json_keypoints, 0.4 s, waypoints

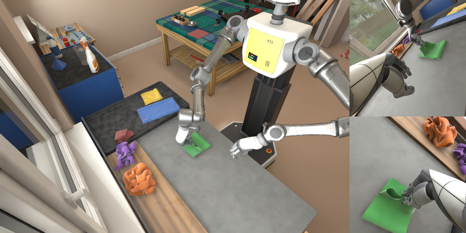R 680 14 55, -51 0 -86, 86 1 -51, 0, tips 17 41 135, 25 54 136, 7 54 136, -11 51 131. L 552 275 124, 15 -10 -98, -81 56 -18, 30, tips 15 -28 134, 25 -74 135, 7 -74 135, -11 -74 131. Base. Camera 1138 607 1061, -37 -59 -72, -81 59 -7
{"right": {"points": [741.6, 15.0, 157.7, 671.7, 14.4, 59.6, 688.9, 14.6, 49.4], "thumb": [16.8, 40.6, 135.2], "index": [25.1, 53.7, 135.6], "middle": [7.0, 53.6, 136.3], "ring": [-11.5, 51.5, 131.4]}, "left": {"points": [534.3, 287.2, 241.9, 531.5, 289.2, 119.3, 572.3, 261.1, 128.2], "thumb": [14.8, -27.7, 134.4], "index": [24.9, -74.2, 135.4], "middle": [6.8, -74.2, 135.4], "ring": [-11.3, -74.1, 131.3]}, "base": [0.0, 0.0, 0.000]}

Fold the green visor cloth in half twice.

{"right": {"points": [766.8, 15.9, 132.1, 690.0, 15.5, 39.3, 706.4, 15.7, 27.9], "thumb": [18.6, 57.3, 129.6], "index": [23.3, 46.3, 132.9], "middle": [6.2, 47.3, 133.8], "ring": [-11.5, 52.0, 131.4]}, "left": {"points": [534.2, 288.2, 242.0, 531.3, 290.2, 119.4, 572.4, 261.8, 128.5], "thumb": [14.9, -27.7, 134.4], "index": [25.1, -74.3, 136.1], "middle": [6.9, -74.3, 135.3], "ring": [-11.3, -74.6, 131.7]}, "base": [-0.1, 0.0, 0.000]}
